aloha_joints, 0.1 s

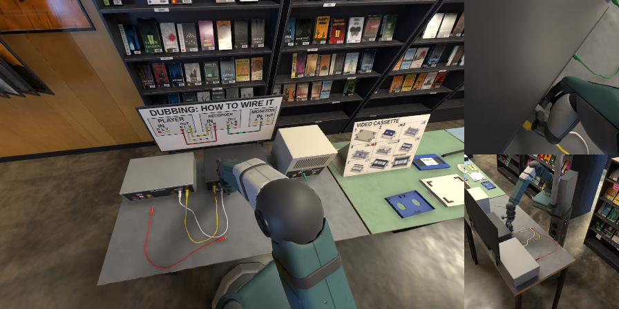R joints -81 44 96 40 108, 114 547 28, -54 27 -80, 72 -35 -60, 1, tips 17 34 106, 19 56 108, 6 45 63. Torso joints 665. Base. Head 57 51. Camera -19 237 750, 34 52 -78, 84 -54 0
[-1.422, 0.766, 1.668, 0.697, 1.879, 0.01, 0.017, 0.034, 0.106, 0.019, 0.056, 0.108, 0.006, 0.045, 0.063, 0.665, 0.000, 0.000, 0.000, 0.998, 0.899]

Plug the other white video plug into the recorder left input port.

[-1.421, 0.764, 1.669, 0.693, 1.882, 0.00, 0.018, 0.038, 0.104, 0.020, 0.051, 0.105, 0.006, 0.045, 0.063, 0.665, 0.000, 0.000, 0.000, 0.998, 0.899]
